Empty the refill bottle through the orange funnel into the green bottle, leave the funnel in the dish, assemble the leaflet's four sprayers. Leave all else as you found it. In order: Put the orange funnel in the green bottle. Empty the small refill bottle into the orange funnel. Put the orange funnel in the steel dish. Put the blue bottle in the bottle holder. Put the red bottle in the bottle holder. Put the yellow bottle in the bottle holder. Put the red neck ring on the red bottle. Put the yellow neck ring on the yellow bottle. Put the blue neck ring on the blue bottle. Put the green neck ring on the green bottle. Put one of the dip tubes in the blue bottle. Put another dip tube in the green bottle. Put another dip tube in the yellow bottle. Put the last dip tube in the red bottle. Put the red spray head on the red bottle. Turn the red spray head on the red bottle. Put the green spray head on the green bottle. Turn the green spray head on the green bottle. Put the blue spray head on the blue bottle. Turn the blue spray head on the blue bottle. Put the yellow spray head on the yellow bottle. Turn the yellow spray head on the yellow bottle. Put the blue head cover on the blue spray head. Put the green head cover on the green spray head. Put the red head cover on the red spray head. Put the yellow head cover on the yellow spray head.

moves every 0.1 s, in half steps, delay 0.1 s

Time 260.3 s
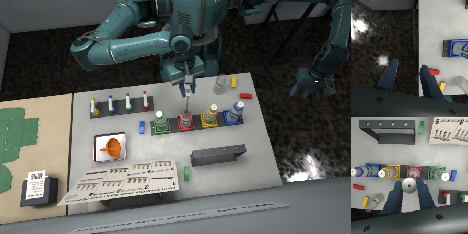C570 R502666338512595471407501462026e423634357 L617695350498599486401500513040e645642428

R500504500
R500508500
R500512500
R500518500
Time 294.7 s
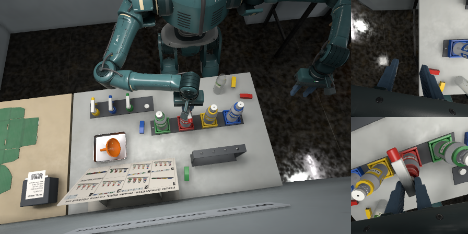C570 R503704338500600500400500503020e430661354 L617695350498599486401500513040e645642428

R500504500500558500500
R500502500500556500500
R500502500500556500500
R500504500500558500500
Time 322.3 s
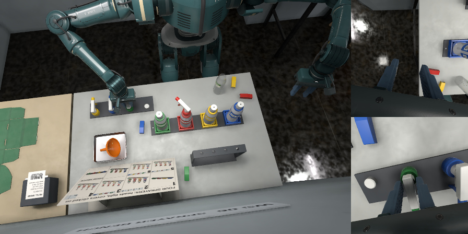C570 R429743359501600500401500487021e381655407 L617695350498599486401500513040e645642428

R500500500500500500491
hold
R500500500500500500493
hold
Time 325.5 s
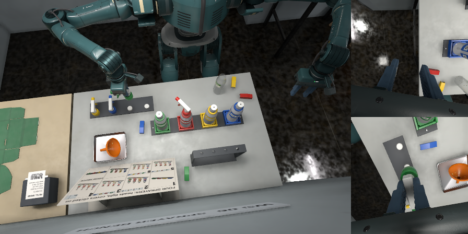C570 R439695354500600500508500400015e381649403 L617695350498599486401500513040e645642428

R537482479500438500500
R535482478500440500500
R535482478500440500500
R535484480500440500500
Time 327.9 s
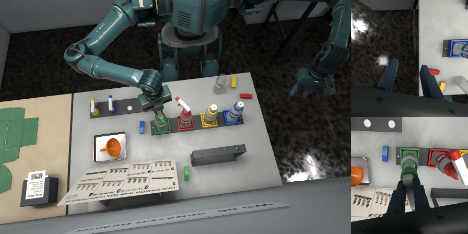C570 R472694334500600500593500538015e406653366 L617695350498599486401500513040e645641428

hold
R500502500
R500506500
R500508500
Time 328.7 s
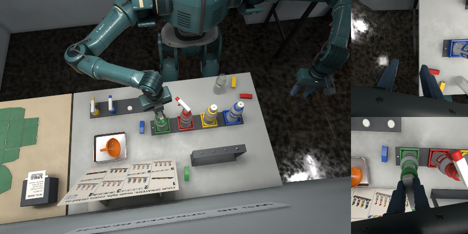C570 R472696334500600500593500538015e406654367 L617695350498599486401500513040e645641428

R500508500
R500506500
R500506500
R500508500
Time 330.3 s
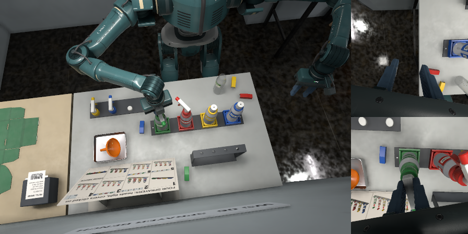C570 R472702333500600500593500538015e406656367 L617695350498599486401500513040e645641428

R500508500
R500500500
hold
hold
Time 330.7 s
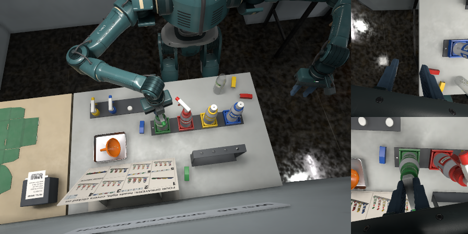C570 R473702333500600500593500538015e406657367 L617695350498599486401500513040e645641428

hold
hold
hold
hold
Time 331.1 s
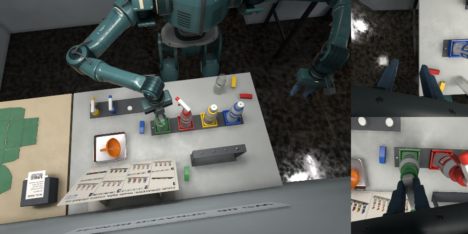C570 R473702333500600500593500538015e406657367 L617695350498599486401500513040e645641428

hold
hold
hold
hold
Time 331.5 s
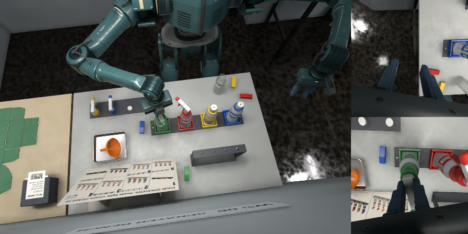C570 R473702333500600500593500538015e406657367 L617695350498599486401500513040e645641428

hold
hold
hold
hold
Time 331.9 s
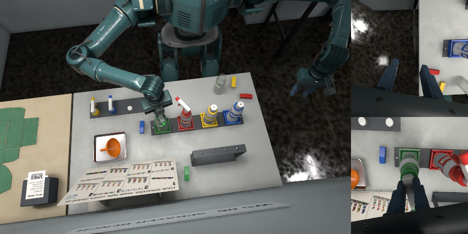C570 R473702333500600500593500538015e406657367 L617695350498599486401500513040e645641428

hold
hold
hold
hold
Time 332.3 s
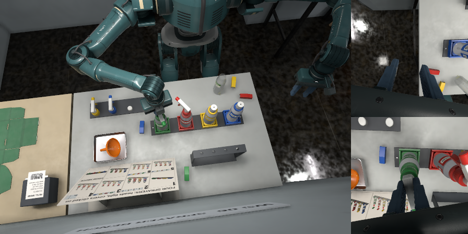C570 R473702333500600500593500538015e406657367 L617695350498599486401500513040e645641428

hold
hold
hold
hold
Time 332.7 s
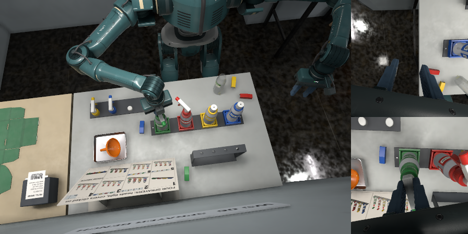C570 R473702333500600500593500538015e406657367 L617695350498599486401500513040e645641428

hold
hold
hold
hold
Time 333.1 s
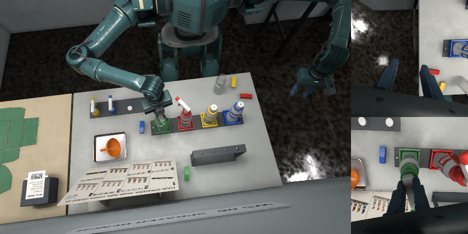C570 R473702333500600500593500538015e406657367 L617695350498599486401500513040e645641428

hold
hold
hold
hold
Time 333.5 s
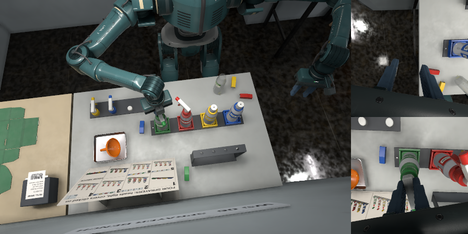C570 R473702333500600500593500538015e406657367 L617695350498599486401500513040e645641428

hold
hold
hold
hold
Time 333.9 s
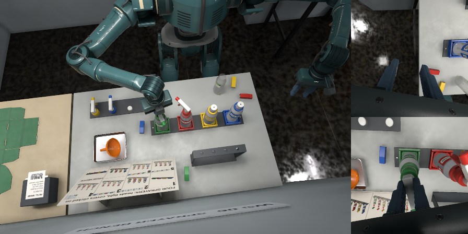C570 R473702333500600500593500538015e406657367 L617695350498599486401500513040e645641428

R500500500500502500500
R500502500500512500500
R500502500500520500500
R500504500500516500500
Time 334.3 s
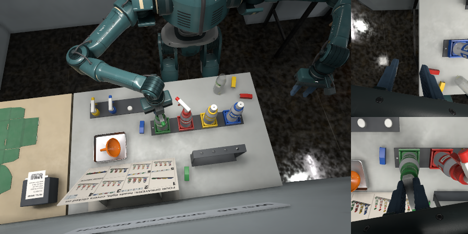C570 R473702333500600500595500533015e406657367 L617695350498599486401500513040e645641428

R500504500500510500500
R500504500500524500500
R500504500500544500500
R502504500500556500500
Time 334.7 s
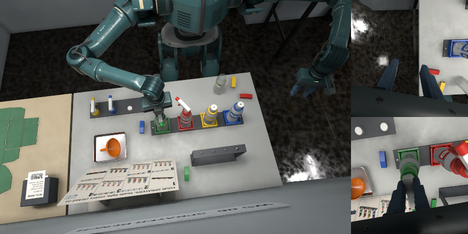C570 R472702334500600500598500517015e406657367 L617695350498599486401500513040e645641428

R502504500500558500500
R500504500500558500500
R500502500500558500500
R500502500500558500500
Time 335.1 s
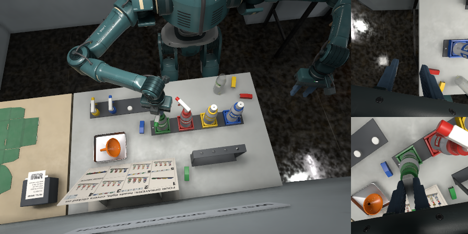C570 R473702334499600500597501476015e407657367 L617695350498599486401500513040e645641428

R500504500500556500500
R500504500500556500500
R500502500500558500500
R502502500500558500500
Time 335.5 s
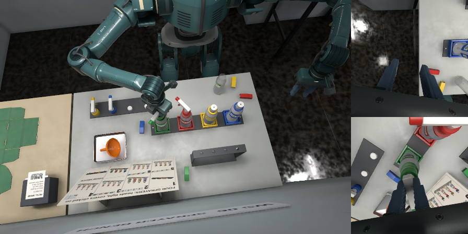C570 R473702334499600500579501439015e407658367 L617695350498599486401500513040e645641428

R502504500500558500500
R500504500498558500500
R500502500498558498500
R500502498500556498500
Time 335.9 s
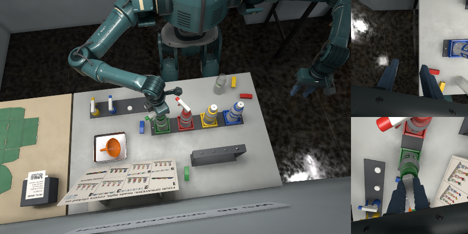C570 R473702334499600500547501412015e407659367 L617695350498599486401500513040e645641428

R500504498500556500500
R502502498500558500500
R502502500498558500500
R500502500498556500500
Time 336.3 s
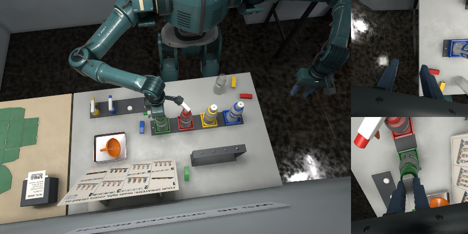C570 R473702334499600501507501400015e407659367 L617695350498599486401500513040e645641428

R500504500498556498500
R500502498498558498500
R500502498498558500500
R502502498500556500500
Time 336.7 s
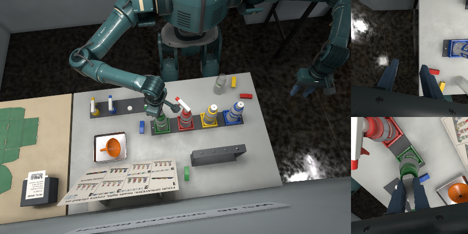C570 R473702334499600500466500406015e407660367 L617695350498599486401500513040e645641428

R500504498498556500500
R500504498498558500500
R500502498498558500500
R500502498498556500500
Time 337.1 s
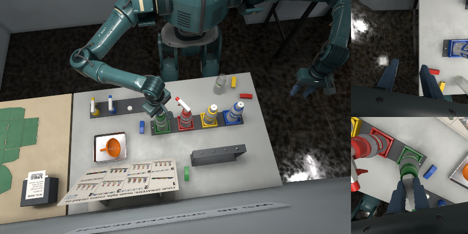C570 R473702334499600501430500428015e407661367 L617695350498599486401500513040e645641428

R500502498498556500500
R500502498498558500500
R500502498498558500500
R500504498498556500500
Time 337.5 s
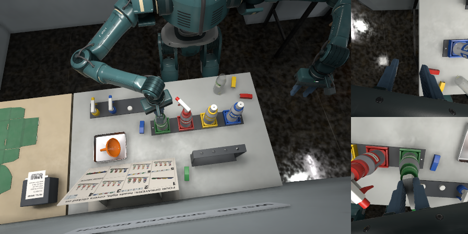C570 R473702334500600501407500463015e408662367 L617695350498599486401500513040e645641428

R500502498498556500500
R500502498498558500500
R500502498498558500500
R500502498498556500500
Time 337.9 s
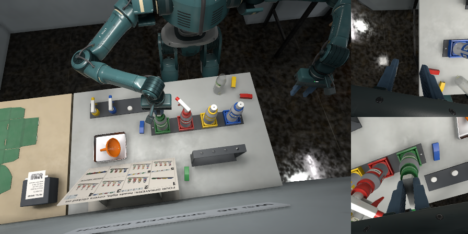C570 R473703334500600501400500504015e408663367 L617695350498599486401500513040e645641428

R500502498498556500500
R500504498498556500500
R500502498498558500500
R500502498498558502500
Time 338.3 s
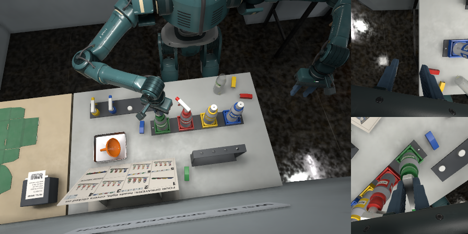C570 R473703334500600501410500544015e408664368 L617695350498599486401500513040e645641428

R500502498498556500500
R500502498498556500500
R498504498498558500500
R498502498498558500500
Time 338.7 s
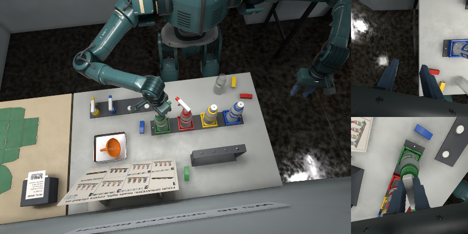C570 R473703334500600500436499577015e408665367 L617695350498599486401500513040e645641428

R498502498498556500500
R500502498500556500500
R500504498500558502500
R500502498498558502500
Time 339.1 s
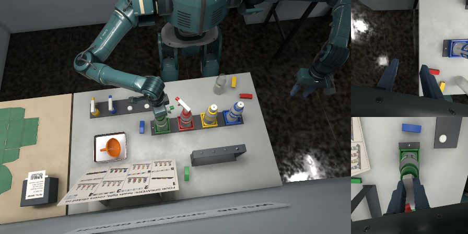C570 R473703334500600501472499596015e408666368 L617695350498599486401500513040e645641428

R498502498498554500500
R498502498498544500500
R498504500498534500500
hold
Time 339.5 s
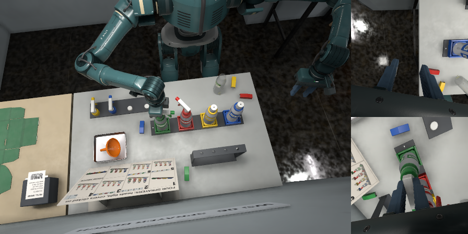C570 R473703334500600500508500600015e409667368 L617695350498599486401500513040e645641428

R500504498500506500500
hold
hold
hold
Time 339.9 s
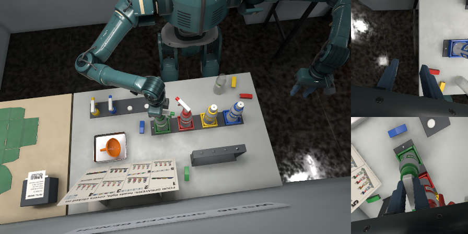C570 R473703333500600501514500599015e409667368 L617695350498599486401500513040e645641428

hold
hold
hold
hold
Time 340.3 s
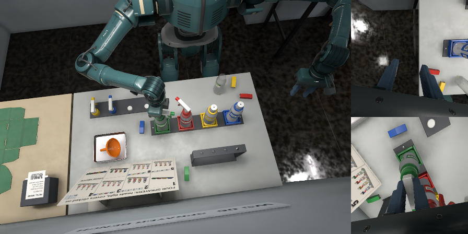C570 R473703333500600500514500599015e409667368 L617695350498599486401500513040e645641428

hold
hold
hold
hold
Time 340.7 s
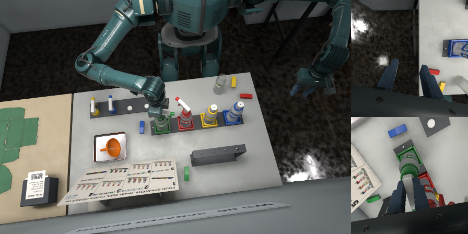C570 R473703333500600500514500599015e409667368 L617695350498599486401500513040e645641428

hold
hold
hold
hold
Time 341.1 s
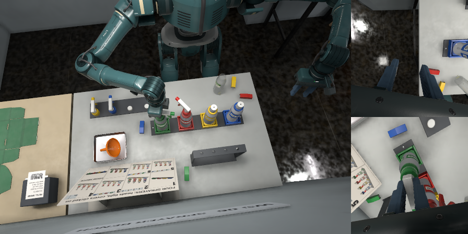C570 R473703333500600500514500599015e409667368 L617695350498599486401500513040e645641428

hold
hold
hold
hold
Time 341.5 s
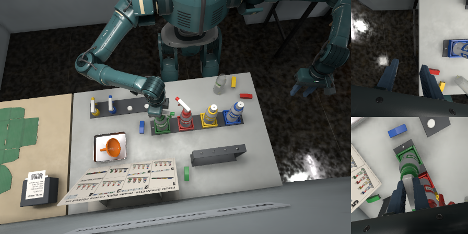C570 R473703333500600500514500599015e409667368 L617695350498599486401500513040e645641428

hold
hold
hold
hold
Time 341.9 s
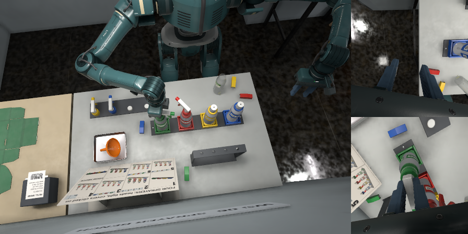C570 R473703333500600500514500599015e409667368 L617695350498599486401500513040e645641428

hold
hold
hold
hold
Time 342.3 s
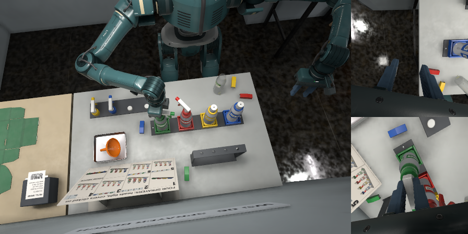C570 R473703333500600500514500599015e409667368 L617695350498599486401500513040e645641428

hold
hold
hold
hold
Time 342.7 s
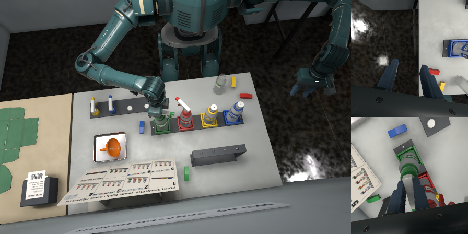C570 R473703333500600500514500599015e409667368 L617695350498599486401500513040e645641428

hold
hold
hold
hold
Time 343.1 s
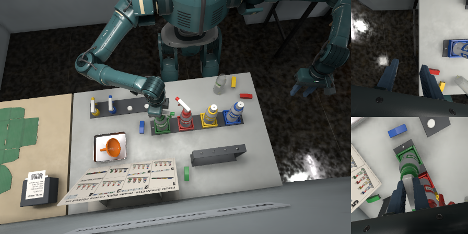C570 R473703333500600500514500599015e409667368 L617695350498599486401500513040e645641428

hold
hold
hold
hold
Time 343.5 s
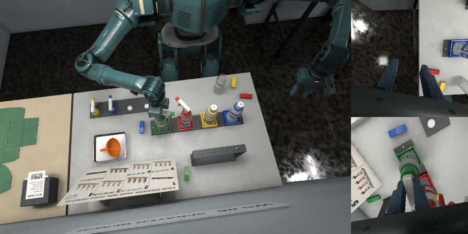C570 R473703333500600500514500599015e409667368 L617695350498599486401500513040e645641428

hold
R500500500500500500500
hold
hold
